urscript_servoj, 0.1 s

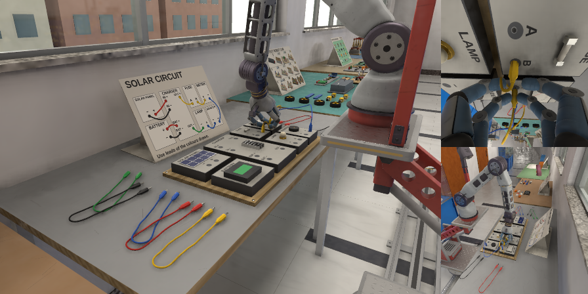R joints 0 44 129 108 -29 -111, 629 -118 61, -5 -46 -89, 100 0 -6, 21, tips 18 -19 130, 18 18 128, -18 11 145, -18 -12 145. Torso joints 498. Base. Camera 128 991 451, 51 -78 -37, -84 -54 -1
servoj([0.0077, 0.7749, 2.2523, 1.8826, -0.5029, -1.9319])
rq_move(212)
set_thumb([0.018, -0.019, 0.130])
set_index([0.018, 0.018, 0.128])
set_middle([-0.018, 0.011, 0.145])
set_ring([-0.018, -0.012, 0.145])
set_torso([0.498])
set_base([0.000, 0.000, 0.0000])

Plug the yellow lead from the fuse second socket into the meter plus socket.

servoj([0.0088, 0.7810, 2.2515, 1.8734, -0.5005, -1.9223])
rq_move(210)
set_thumb([0.018, -0.020, 0.130])
set_index([0.018, 0.017, 0.128])
set_middle([-0.017, 0.003, 0.142])
set_ring([-0.020, -0.004, 0.142])
